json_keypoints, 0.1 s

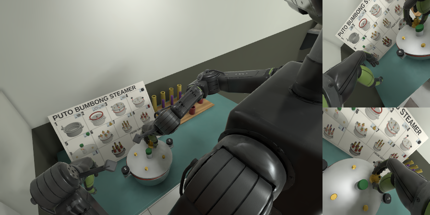R 397 114 924, 1 0 -100, 99 -11 1, 22, tips 10 28 124, 25 63 125, 7 68 126, -11 44 55, -21 42 51. L 369 369 972, 0 0 -100, -93 36 0, 41, tips 15 -19 124, 23 -75 125, 6 -75 125, -10 -40 66, -22 -39 60. Base. Camera 11 356 1470, 61 -49 -62, -66 -75 -6
{"right": {"points": [396.7, 114.0, 1043.6, 376.4, 116.4, 923.5, 418.4, 111.8, 923.7], "thumb": [9.9, 28.3, 123.8], "index": [24.6, 62.9, 124.8], "middle": [7.1, 68.4, 126.4], "ring": [-10.7, 43.7, 55.4], "little": [-21.3, 42.3, 50.7]}, "left": {"points": [368.8, 369.1, 1091.9, 340.6, 380.0, 971.8, 397.2, 358.5, 971.9], "thumb": [15.1, -19.3, 124.0], "index": [23.4, -74.7, 125.3], "middle": [6.5, -75.0, 125.0], "ring": [-9.7, -40.0, 66.5], "little": [-21.5, -39.4, 60.0]}, "base": [0.0, 0.0, 0.000]}

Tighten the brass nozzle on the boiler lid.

{"right": {"points": [397.7, 113.7, 1043.5, 384.0, 114.8, 923.5, 411.1, 110.9, 923.5], "thumb": [16.8, 42.9, 120.3], "index": [22.4, 56.8, 123.1], "middle": [5.5, 57.8, 122.6], "ring": [-10.8, 43.7, 55.4], "little": [-21.2, 42.3, 50.7]}, "left": {"points": [368.7, 368.8, 1092.0, 340.4, 379.9, 972.0, 397.3, 358.3, 972.0], "thumb": [15.2, -19.1, 124.1], "index": [23.4, -73.9, 124.8], "middle": [6.0, -75.0, 125.1], "ring": [-9.7, -40.5, 66.1], "little": [-21.4, -38.9, 59.7]}, "base": [0.0, 0.1, 0.000]}
